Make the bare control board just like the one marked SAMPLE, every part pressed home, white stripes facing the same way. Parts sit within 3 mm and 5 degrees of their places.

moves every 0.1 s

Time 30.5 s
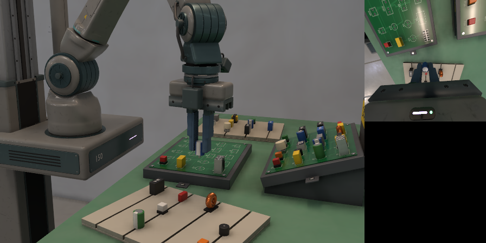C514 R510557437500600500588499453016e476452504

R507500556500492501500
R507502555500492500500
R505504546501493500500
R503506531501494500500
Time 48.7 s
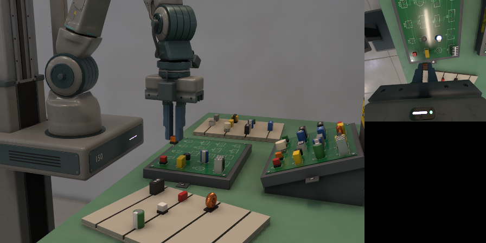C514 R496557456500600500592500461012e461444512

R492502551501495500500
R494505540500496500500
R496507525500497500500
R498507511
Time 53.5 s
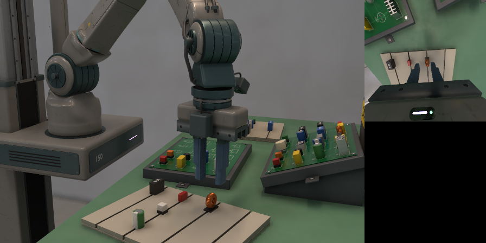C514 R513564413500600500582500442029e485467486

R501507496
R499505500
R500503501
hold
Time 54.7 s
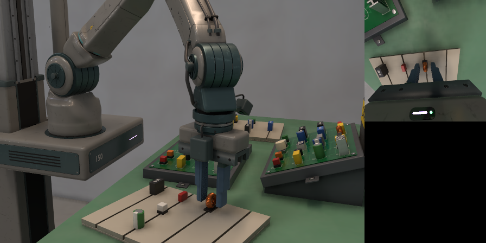C514 R514573412500600500580500439029e487471483

R500505500
hold
hold
R500500500500500500471
hold
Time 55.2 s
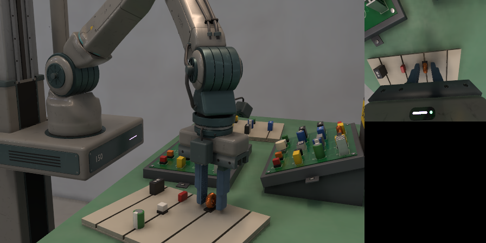C514 R514574412500600500580500439014e488471483

hold
hold
R500499500
R500492500
R500482501
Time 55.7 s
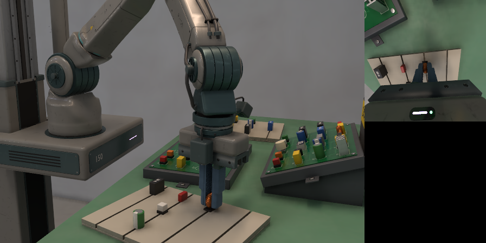C514 R514573412500600500580500439011e488471483

R502468506
R504460515
R507465530500498500500
R509477542500496500500
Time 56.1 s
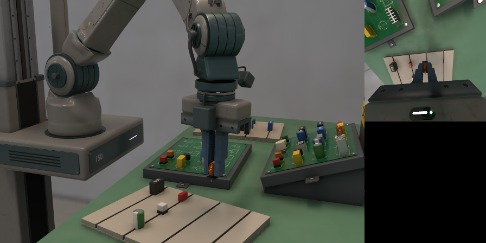C514 R515560417500600500580500440011e484463490

R511489550500494501500
R512495552500492501500
R512499553500492500500
R512500553500491500500
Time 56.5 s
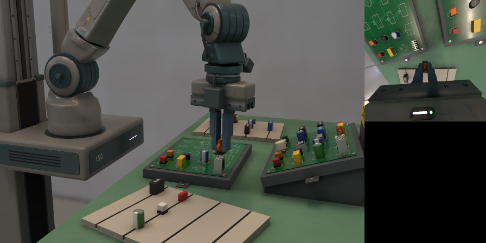C514 R520557438500600499586500448011e480455503

R512500553501491500500
R512500553501491500500
R511501552500492500500
R510503549500492500500
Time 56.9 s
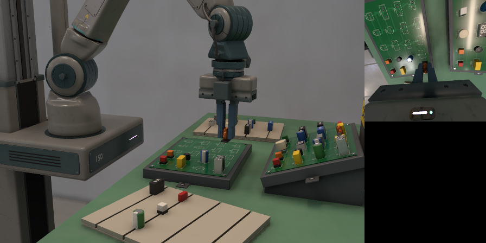C514 R525557459500600500591500459011e475451514

R508505537500493500500
R505507522501495500500
R503507509
R501507503
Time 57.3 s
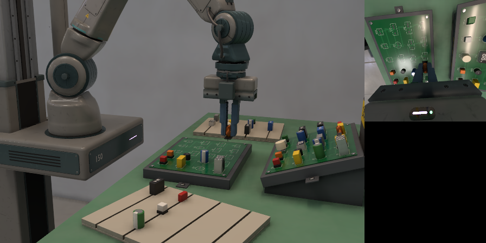C514 R528560470500600500594500466011e475450517

R500505500
R499503500
hold
R500500500
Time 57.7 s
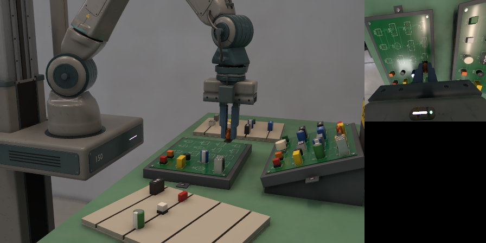C514 R528561470500600500594500466011e475450517

hold
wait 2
R501505503
R502509505500499500500
R502514506
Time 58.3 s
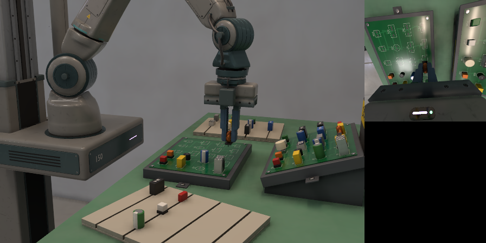C514 R528563472500600500594500467011e476451517

R502515504e511506503
R501514502
R500512501
R499509500
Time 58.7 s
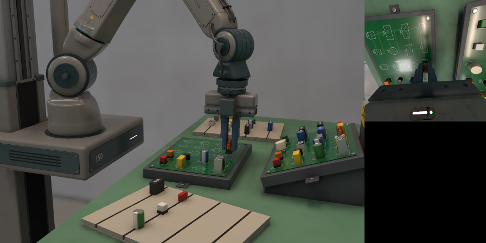C514 R528569472500600500594500467011e480453518

R500507500
R500507500
R500507500
R500506500
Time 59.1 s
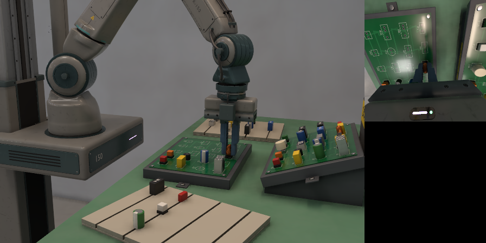C514 R528571472500600500594500467011e482454517

hold
R500502500500500500500
hold
hold
R500500500
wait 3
R500500500500500500514
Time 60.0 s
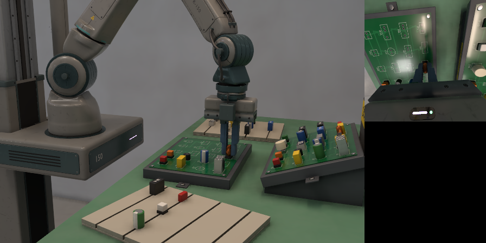C514 R528571472500600500594500467011e482454517

R500500500500500500506
hold
hold
R500497500
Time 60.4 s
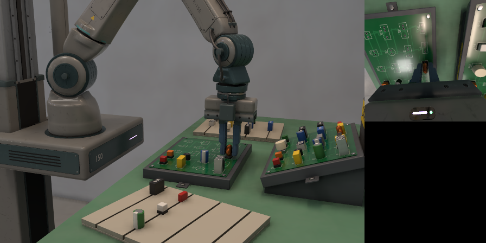C514 R528571472500600500594500467017e482454517

R500489500
R498481495
R491478483
R484481469500500500511
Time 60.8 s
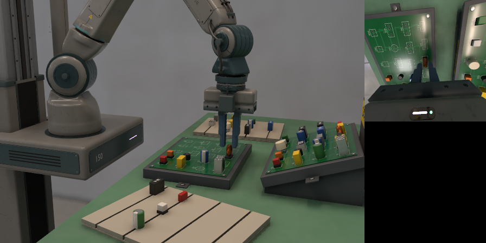C514 R527565470500600500594500467017e478452517

R478488459500502500500
R476495455500503500500
R475499454500505500500
R475500454500506500500
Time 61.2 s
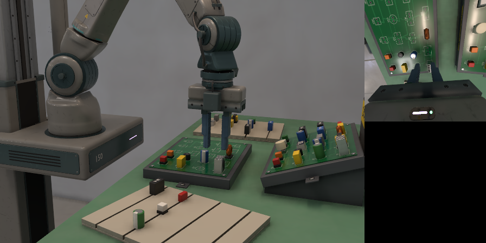C514 R518562453500600500593500463028e476451509

R475500454500507500500
R475500454500507500500
R475500454500507500500
R475500454500507500500
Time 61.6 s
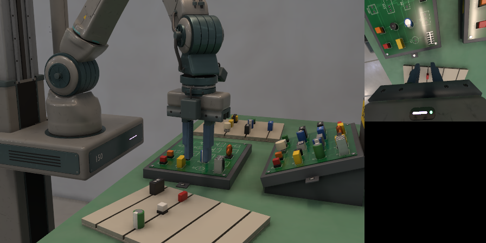C514 R507562434500600500589500454028e476454499

R475501454500507500500
R475502455499507500500
R476504456499507500500
R479507461500506500500
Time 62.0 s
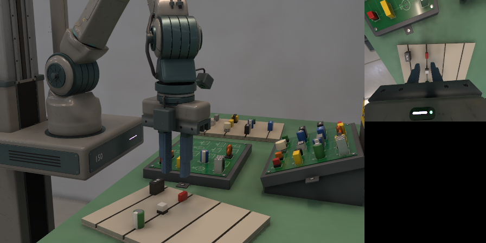C514 R497563416500600500584500445028e477459488

R485510473500505500500
R492511486
R497509495
R500507498
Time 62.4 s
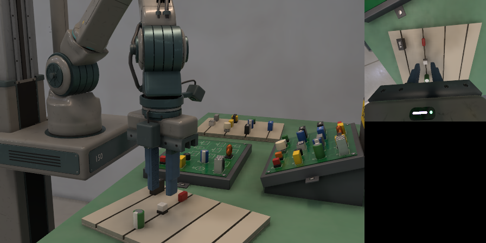C514 R493567408500600500581500442028e477463482

R500504500500501500500
R500502501
hold
hold
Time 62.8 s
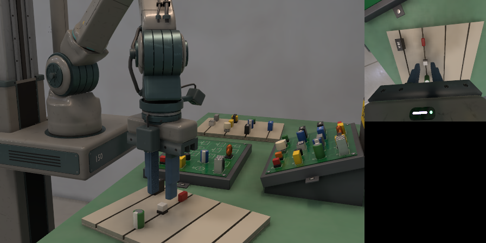C514 R493568408500600500581500441028e478463481

hold
R500507500
R500514500
R500516500
R500512500
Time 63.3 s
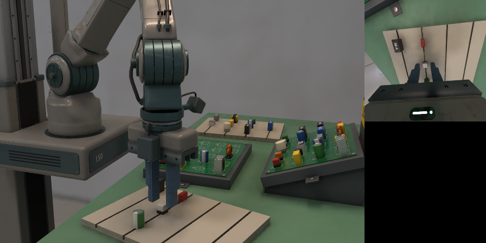C514 R493572408500600500581500441028e479465480

R499507500
hold
hold
R500499501500500500472
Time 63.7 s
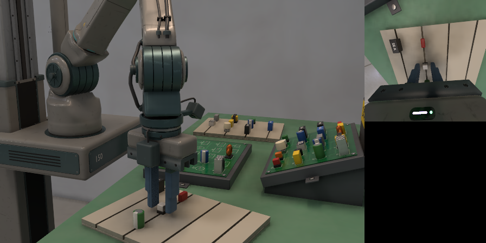C514 R493574408500600500581500441028e479466479

hold
hold
hold
R500499500
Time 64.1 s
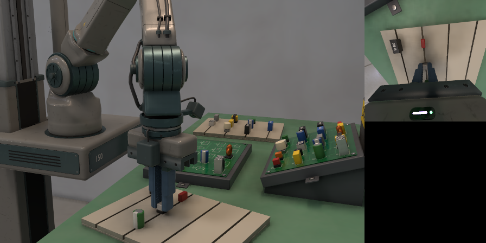C514 R493574408500600500581500441012e479466479

R500492500
R501482501
R501468507
R502461516
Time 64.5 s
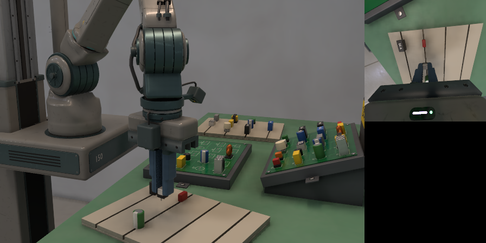C514 R493565410500600500581500441012e477463482

R503465532500499500500
R505477545500497500500
R506489553500496501500
R506496556500495501500
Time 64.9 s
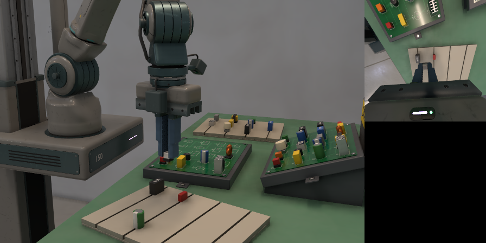C514 R495557428500600499583500444012e471452496

R506500556501494500500
R505500556501494500500
R505500556500494500500
R506499556500495500500
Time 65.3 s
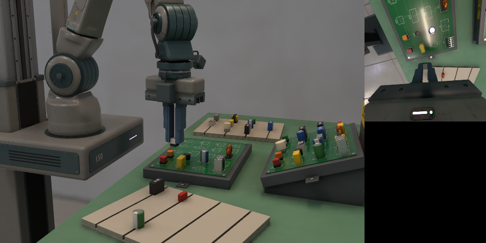C514 R498557451500600499588499452012e463445509

R506499556500495500500
R506500555501494500500
R506500556501494501500
R505500556501494501500
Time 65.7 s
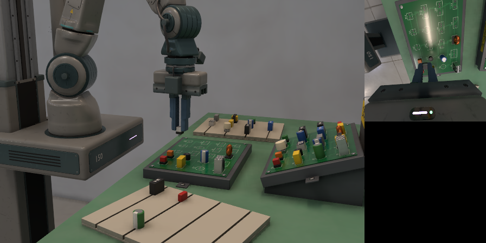C514 R500557474500600500591500459012e453441518

R505501555500494500500
R505503551500495500500
R504505538501496500500
R503507523501497500500
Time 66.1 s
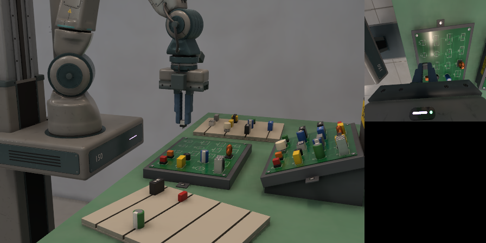C514 R502558492500600500594500465012e447439522

R501508510
R500507503500499500500
R500505500
hold
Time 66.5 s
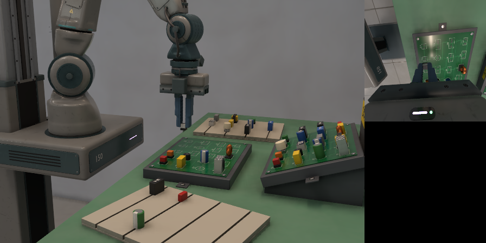C514 R502561493500600500594500466012e449439522

R500501500
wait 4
R500504500
R500509501
R500514501
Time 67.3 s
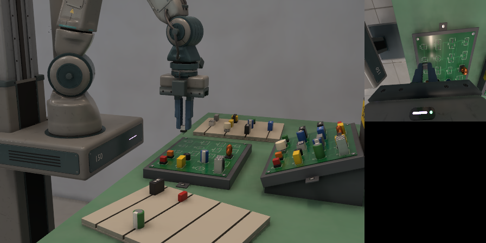C514 R502563493500600500594500466012e451440522

R501516501
R500515500
R500512500
R499509500
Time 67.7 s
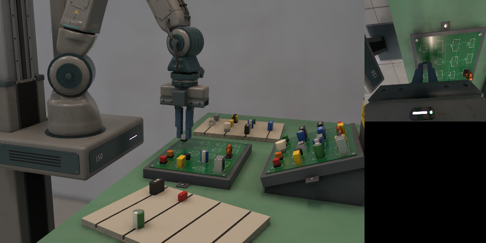C514 R503569494500600500594500466012e456441523

R500508500
R500507500e509503503
R500507500
hold
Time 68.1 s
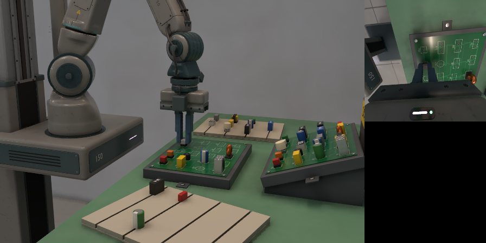C514 R503571494500600500594500466012e460442523

hold
R500500500
hold
hold
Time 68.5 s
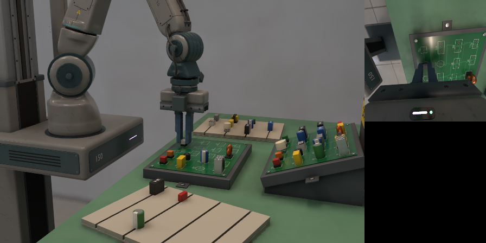C514 R503571494500600500594500466012e459442523

hold
R500500500500500500514
R500500500500500500506
hold
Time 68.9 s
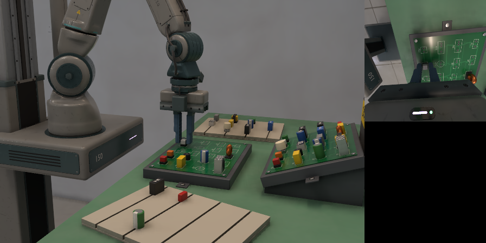C514 R503571494500600500594500466018e459442523

hold
hold
R500493500
R500485499
R500479486
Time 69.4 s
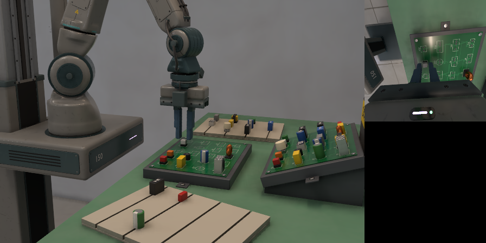C514 R503567493500600500594500467018e457441523

R500480469500500500505
R501486452500501500500
R501493444500503500500
R500498440500505500500
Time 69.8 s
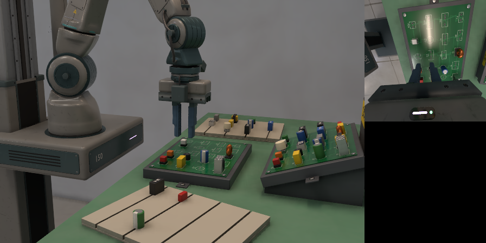C514 R503562474500600500593500464023e457442519

R500500439500507500500
R500501440500508500500
R501501440500508500500
R501501440499508500500
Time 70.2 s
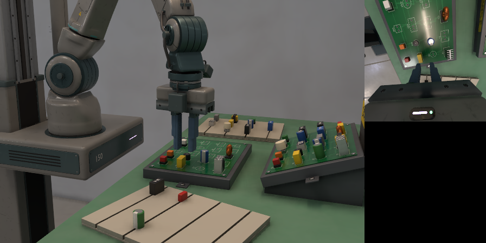C514 R503562449500600501589500454023e468447509

R501501440499508500500
R501502442500508500500
R500505444500508500500
R500508458500507500500
